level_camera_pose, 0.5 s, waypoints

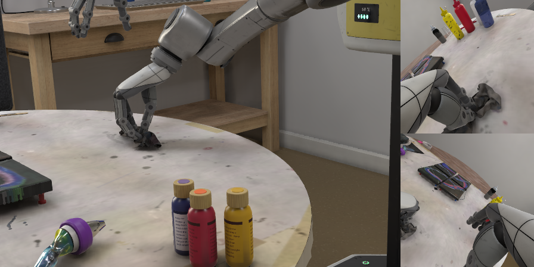R -218 145 1451, 0 100 0, -78 0 -62, 104, tips 9 -10 133, 25 112 135, 7 113 135, -11 113 131. L -143 340 1271, 0 100 0, 99 0 15, 0, tips 17 -43 134, 26 -56 136, 5 -53 136, -11 -52 131. Camera 357, -1 26 96, 100 5 0
R446536613500600500422500438104t500500500i500500500m500500500r500500500 L464585568500600500599500515000t500500500i500500500m500500500r500500500

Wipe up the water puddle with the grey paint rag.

L465585565500600500599500515000t503474488i495517493m500509495
